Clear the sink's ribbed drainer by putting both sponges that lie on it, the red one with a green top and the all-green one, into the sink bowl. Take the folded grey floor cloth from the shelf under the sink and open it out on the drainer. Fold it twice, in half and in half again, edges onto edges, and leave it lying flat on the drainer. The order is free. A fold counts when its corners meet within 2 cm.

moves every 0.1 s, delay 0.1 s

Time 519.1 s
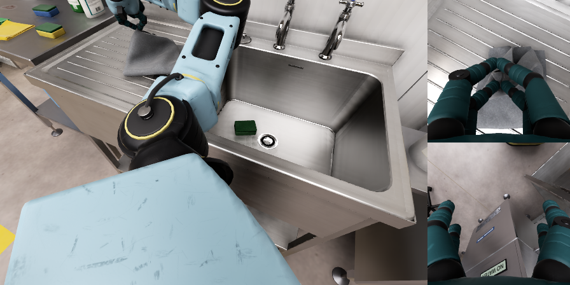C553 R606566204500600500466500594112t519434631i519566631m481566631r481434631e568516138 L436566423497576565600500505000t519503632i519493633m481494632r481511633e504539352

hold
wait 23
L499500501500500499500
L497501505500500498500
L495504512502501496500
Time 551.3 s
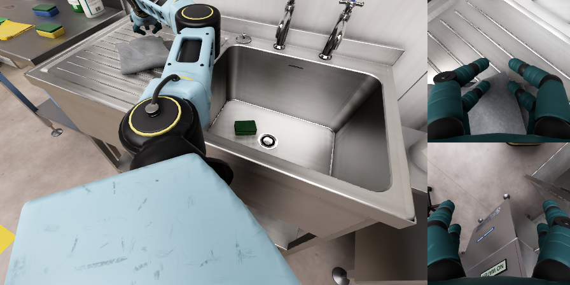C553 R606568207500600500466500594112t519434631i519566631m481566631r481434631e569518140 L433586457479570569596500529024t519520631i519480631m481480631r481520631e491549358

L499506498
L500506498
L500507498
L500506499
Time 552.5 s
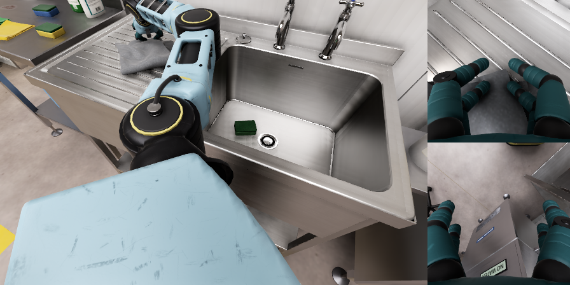C553 R606568207500600500466500594112t519434631i519566631m481566631r481434631e569518140 L433593457479569569596500529024t519520631i519480631m481480631r481520631e491551358

L500507499
L500506499m500499500
L499499499
hold
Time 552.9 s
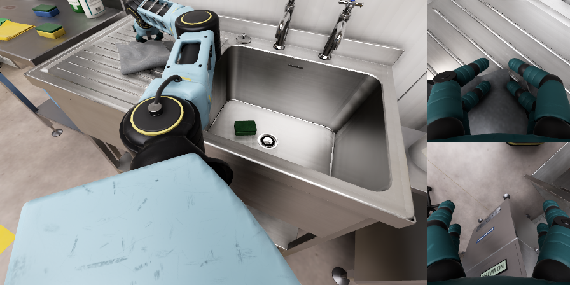C553 R606566204500600500466500594112t519434631i519566631m481566631r481434631e568516138 L434592455479569569596500529024t519520631i519480631m481481630r481520631e491550356

Lm500498501
Lm500498501
Lr500501500
Lm500498501
Lm500497501
L500499500
L500498499t500496500i500505500m500503500r500496500
Lm500505500
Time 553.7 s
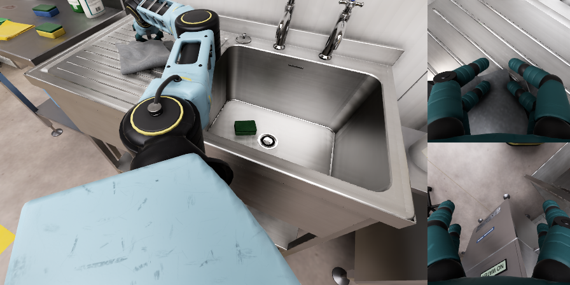C553 R606566204500600500466500594112t519434631i519566631m481566631r481434631e568516138 L434591455479570569596500529024t519520631i519480631m481480631r481521631e491550356

Lt500496500i500505500r500495500
Lt500496500i500505500m500505500r500495500
Lt500496500i500505500m500505500r500495500
Lt500496500i500505500m500506500r500495500
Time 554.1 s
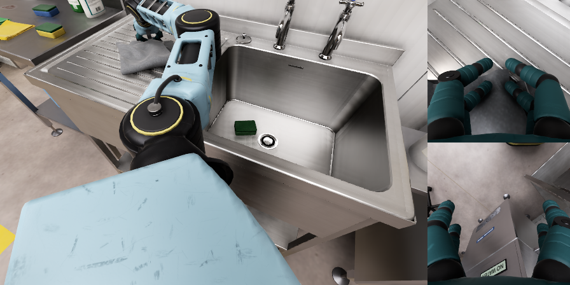C553 R606568207500600500466500594112t519434631i519566631m481566631r481434631e569518140 L433593456479570569596500529012t519515631i519486631m481483631r481516631e491551358

Lt500496501i500505500m500506500r500494500
L499499500t500496500i500505500m500507499r500494499
Lt500495500i500505500m500508499r500493499
Lt500495500i500505500m500503499r500492499
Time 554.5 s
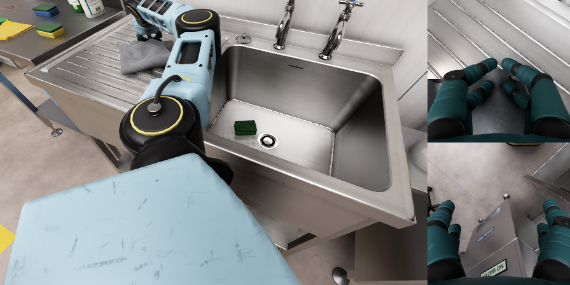C553 R606568207500600500466500594112t519434631i519566631m481566631r481434631e569518140 L433593457479570569596500529001t519510631i519492631m481486632r481514632e491551358

L500499499t500495500i500505500
L500494499t500495500i500506500r500498499
L500488499t500494499i500506499
L499482499t500496498i500506497m500508497r500492497
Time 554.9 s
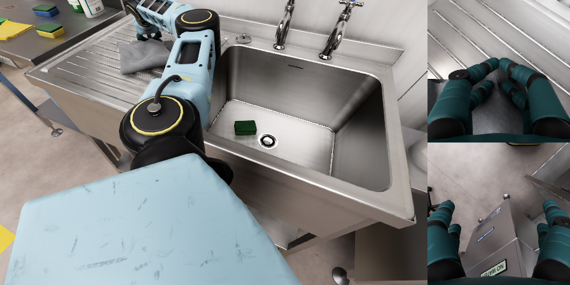C553 R606568208500600500466500594112t519434631i519566631m481566631r481434631e569518140 L433592457479570569596500529000t519506632i519494633m481485632r481512633e491551358

L499480499t500492496i500512494m500514495r500485495
L499484498t500488494i500519490m500520492r500479491
Lt500485492i500523487m500522489r500477488
hold
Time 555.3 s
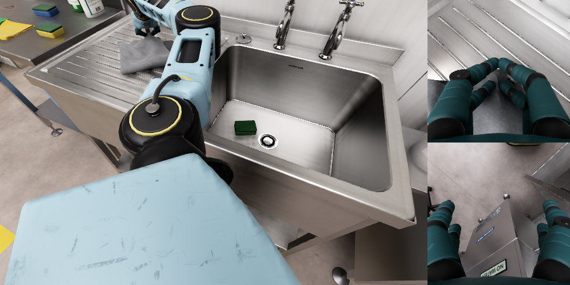C553 R606568207500600500466500594112t519434631i519566631m481566631r481434631e569518140 L433587456479570569596500529000t519505632i519494632m481489631r481509632e491549358

hold
Lm500521490
hold
L500498499
L501497499
L503497499501502500500
L508496499501506500500
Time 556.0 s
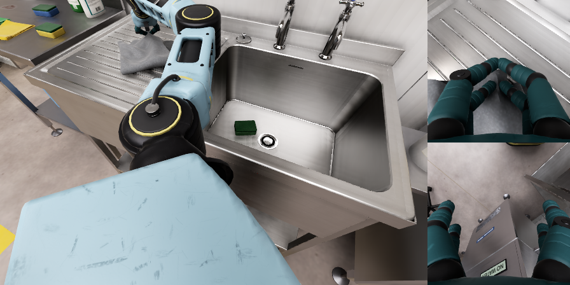C553 R606568207500600500466500594112t519434631i519566631m481566631r481434631e569518140 L433586457479570569596500529000t519505631i519494632m481489631r481509632e492549358

L512495498501510500500
L514497497500512500500
L514501496500513500500
L513505495500512499500
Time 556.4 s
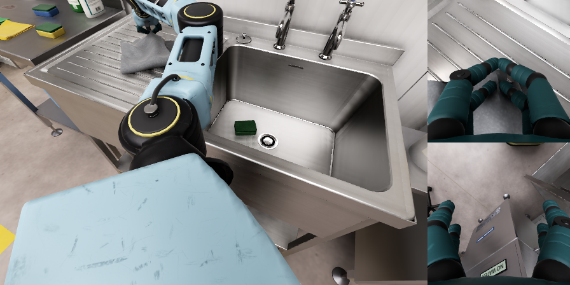C553 R606568207500600500466500594112t519434631i519566631m481566631r481434631e569518140 L437585456486569571598500520000t519505631i519494632m481489631r481509632e493548358

L511507495500511500500
L508507495500509500500
L506505496500507500500
hold
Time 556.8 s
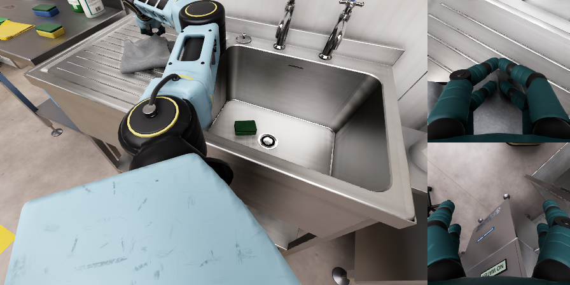C553 R606568207500600500466500594112t519434631i519566631m481566631r481434631e569518140 L441588455494569572600500508000t519505631i519494632m481490631r481509632e494547358

hold
hold
hold
L499497498
L498493496500499500500
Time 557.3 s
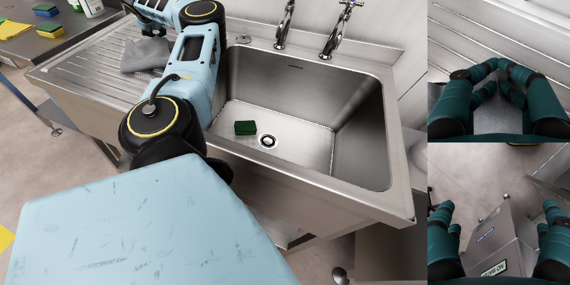C553 R606568207500600500466500594112t519434631i519566631m481566631r481434631e569518140 L442588455496569572600500506000t519505631i519494632m481490631r481509632e494547358

L496487493500498500500
L494481490
L493477488500497500500
L491475487500497500500
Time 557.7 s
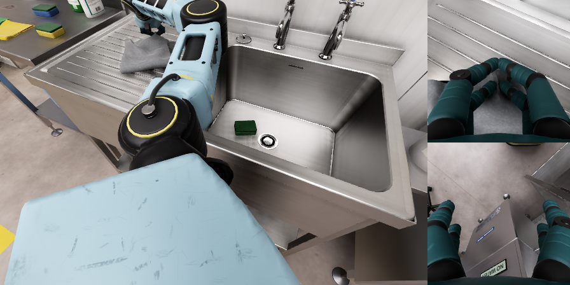C554 R606567204500600500466500594112t519434631i519566631m481566631r481434631e569517137 L441584450495569572600500507000t519505631i519494632m481490631r481509632e495545354

L491475486500497500500
L491476486500497500500
L492478485500497500500
L492479486500497500500
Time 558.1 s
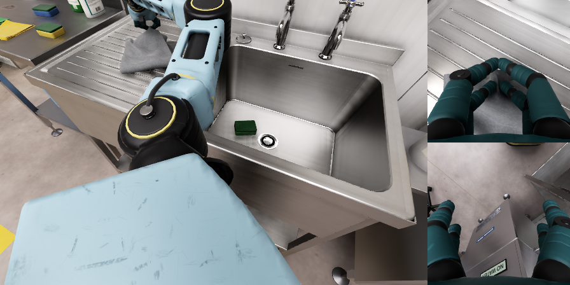C553 R606568207500600500466500594112t519434631i519566631m481566631r481434631e569518140 L438577449492569572599500511000t519505631i519494632m481490631r481509632e497544357

L492480485
L492480485500497500500
L492481485
L493483486500498500500
